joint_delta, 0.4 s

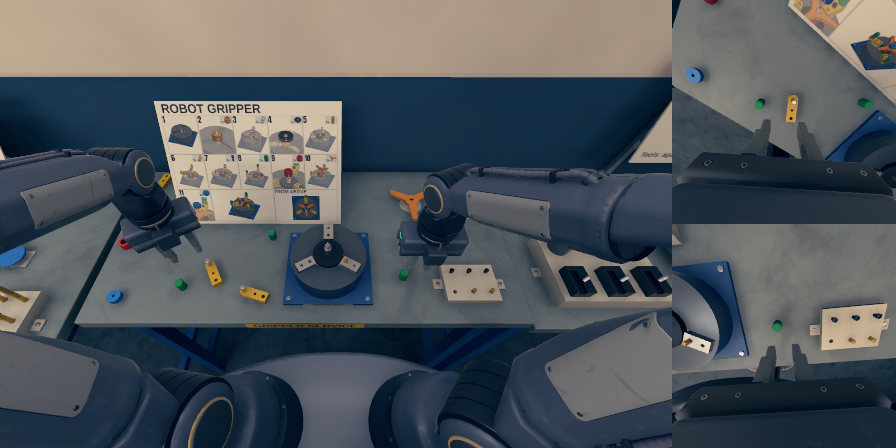R joints -46 12 -34 125 -17 51 24, 332 -171 102, 0 1 -100, 0 -100 -1, 22. L joints -10 4 -21 116 -21 57 31, 351 307 122, 0 0 -100, 51 -86 1, 38. Torso joints 503. Base. Head 0 54. Camera 44 0 647, 58 0 -81, 0 -100 0

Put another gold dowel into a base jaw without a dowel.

R611430430522442486353500 L500500500500499500501500 B500500500
